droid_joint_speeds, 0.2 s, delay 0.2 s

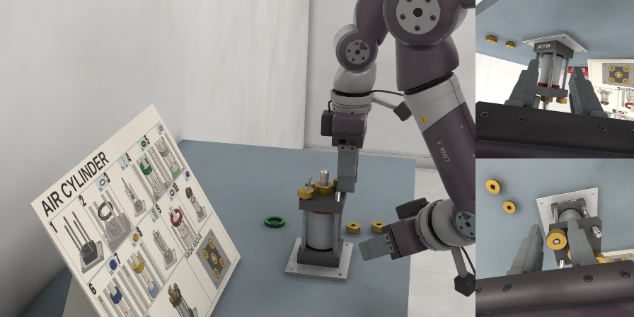R joints -21 41 32 81 0 27 12, 451 -40 142, 0 0 -100, -16 99 0, 34. L joints -3 49 63 97 -27 -80 -15, 367 73 88, 66 -48 -57, 59 81 0, 42. Torso joints 885. Base. Camera 173 1162 633, 34 -87 -35, -93 -37 1

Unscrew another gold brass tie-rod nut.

[0.02, -0.02, 0.02, 0.00, -0.08, -0.01, -2.12, 1.00, 0.00, 0.00, 0.00, 0.00, 0.00, 0.00, 0.00, 0.56, 0.000, 0.000, 0.000, 0.00]
